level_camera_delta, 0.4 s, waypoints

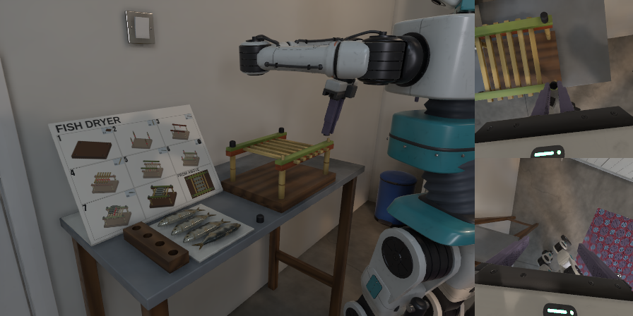R 727 149 1131, 0 100 0, 82 0 -57, 128. L 298 229 1001, -15 98 14, 68 0 73, 19. Base. Camera 412, 0 31 95, 100 0 0

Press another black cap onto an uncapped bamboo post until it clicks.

R500500500 L507514494500500500481 B500500500
